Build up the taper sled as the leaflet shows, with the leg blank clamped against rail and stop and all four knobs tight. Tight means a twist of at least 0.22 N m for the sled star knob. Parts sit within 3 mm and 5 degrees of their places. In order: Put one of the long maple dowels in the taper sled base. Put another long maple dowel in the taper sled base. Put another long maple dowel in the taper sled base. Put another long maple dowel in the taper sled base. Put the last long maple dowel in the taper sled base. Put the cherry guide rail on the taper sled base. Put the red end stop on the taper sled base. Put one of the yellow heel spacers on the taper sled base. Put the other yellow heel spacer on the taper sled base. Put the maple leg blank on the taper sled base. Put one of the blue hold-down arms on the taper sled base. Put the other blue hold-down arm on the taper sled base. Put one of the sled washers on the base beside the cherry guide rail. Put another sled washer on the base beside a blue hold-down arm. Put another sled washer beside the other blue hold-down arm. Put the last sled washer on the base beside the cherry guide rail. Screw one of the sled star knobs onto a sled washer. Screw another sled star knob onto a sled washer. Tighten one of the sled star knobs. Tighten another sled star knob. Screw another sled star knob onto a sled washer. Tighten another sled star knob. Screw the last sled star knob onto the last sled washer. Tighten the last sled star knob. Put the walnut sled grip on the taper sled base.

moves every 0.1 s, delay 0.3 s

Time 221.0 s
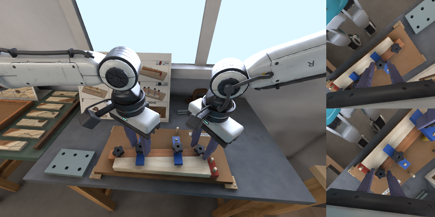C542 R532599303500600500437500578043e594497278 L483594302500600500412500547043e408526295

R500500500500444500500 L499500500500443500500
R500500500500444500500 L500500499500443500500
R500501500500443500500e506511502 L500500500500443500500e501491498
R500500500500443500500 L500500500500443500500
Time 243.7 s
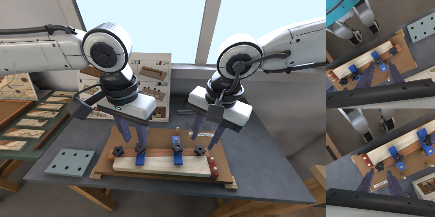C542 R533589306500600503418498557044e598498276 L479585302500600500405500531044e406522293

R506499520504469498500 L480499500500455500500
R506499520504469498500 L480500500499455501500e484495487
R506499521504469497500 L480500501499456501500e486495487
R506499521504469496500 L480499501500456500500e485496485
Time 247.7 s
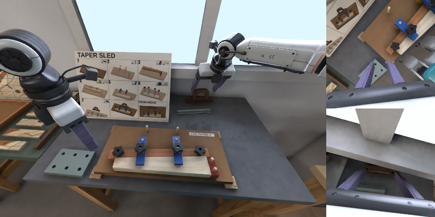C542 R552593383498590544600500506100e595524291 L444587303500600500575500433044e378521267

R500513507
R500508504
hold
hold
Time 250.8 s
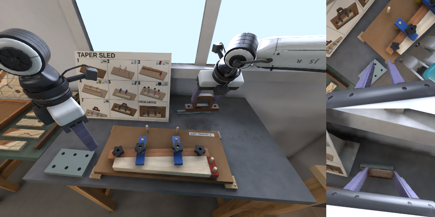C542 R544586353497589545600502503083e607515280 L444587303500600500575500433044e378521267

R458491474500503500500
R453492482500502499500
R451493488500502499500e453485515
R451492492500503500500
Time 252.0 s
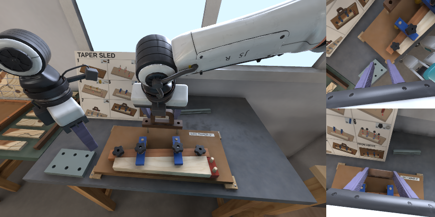C542 R501583328503590544600500493083e571504290 L444587303500600500575500433044e378521267

R500507499
R500508499
R500506500
hold
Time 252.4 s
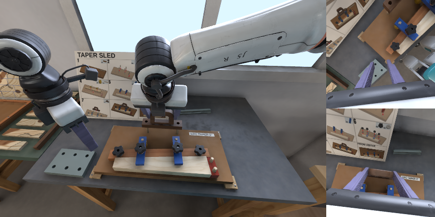C542 R500583328503590544600500493083e571504291 L444587303500600500575500433044e378521267

hold
hold
R500510500
R500519500
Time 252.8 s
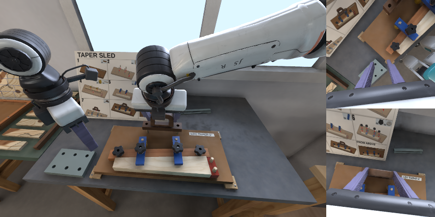C542 R500586328503590544600500493083e570505291 L444587303500600500575500433044e378521267

R500521500
R500517500
R500510499
hold
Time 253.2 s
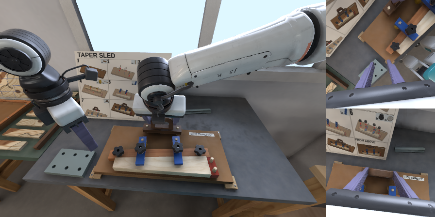C542 R501591328504590544600500493083e570507292 L444587303500600500575500433044e378521267

hold
R500501500499500500514
R500501500499500500509
hold
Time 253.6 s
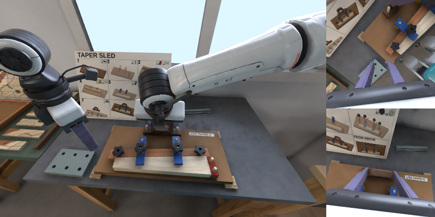C542 R500595328503589544600500493083e569509293 L444587303500600500575500433044e378521267

hold
hold
hold
R500498498 L502497500500498500526
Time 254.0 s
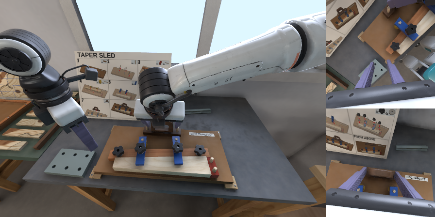C542 R500595328503590544600500493096e569509293 L444587303500600500575500433044e378521267

R500485492 L509485502500491500500
R500471486 L517471503500483500500
R503463482499500500500e508477487 L523461503500477500500e520473512
R508461479497500500500 L526456504499474500500e524469512
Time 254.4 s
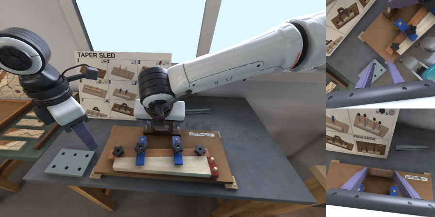C542 R500594327503590544600500493092e569509293 L445586303500600500577500436044e378521267

R520465479493500500500 L527455504499472500500e527469511
R532472481489499500478 L526458504500473500500e526471508
R538475482487499501500 L522473504500478500500e521479506
R539476481486499501500 L516490503500484500500
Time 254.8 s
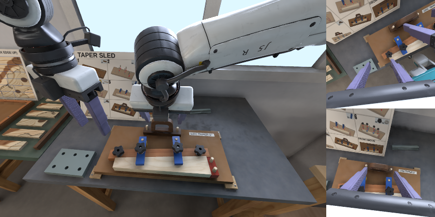C542 R503578319503591541600500493092e573501288 L455568305500600500594500467070e386510272

R538476481486499500500 L508499501500492500500
R539476482486499500500
R539477482486499500500 L500500500500500499500
R537479482487499500500
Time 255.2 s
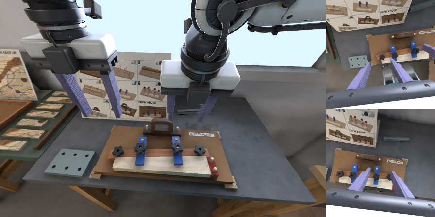C542 R519566310501597523600500495070e590499282 L464559306499600500600501497070e396501275

R528491487490500500500
R518504492493500500500
R509507496
hold
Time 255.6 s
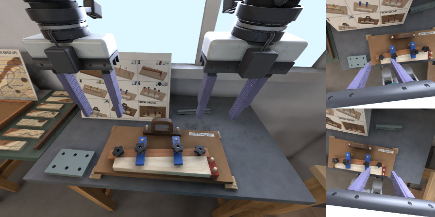C542 R535557303499600505600501497070e604502275 L464559306500600500600500497070e396500275

hold
hold
hold
hold
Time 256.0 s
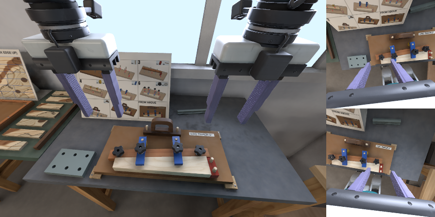C542 R539559301500600500600500497070e608505274 L464559306500600500600500497070e396501275

hold
hold
hold
hold
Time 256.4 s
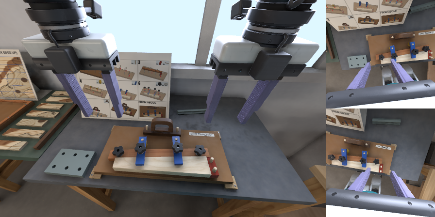C542 R539559301500600500600500497070e608505274 L464559306500600500600500497070e396501275

hold
hold
hold
hold
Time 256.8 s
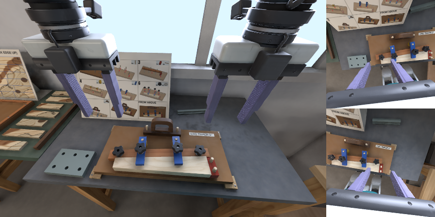C542 R539559301500600500600500497070e608505274 L464559306500600500600500497070e396501275

done
